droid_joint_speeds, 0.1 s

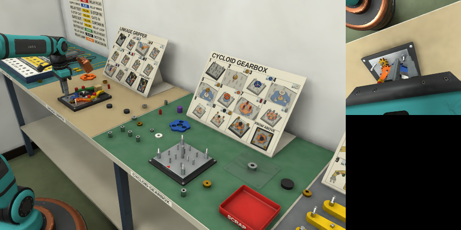R joints -13 -11 116 0 74 37, 526 105 901, 0 0 -100, 40 92 0, 19. Base. Camera -370 -927 1498, 77 39 -50, 45 -89 0

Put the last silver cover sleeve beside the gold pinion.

[0.29, -0.08, -0.08, 0.00, 0.16, -0.55, 0.83, 0.000, 0.000, 0.00]
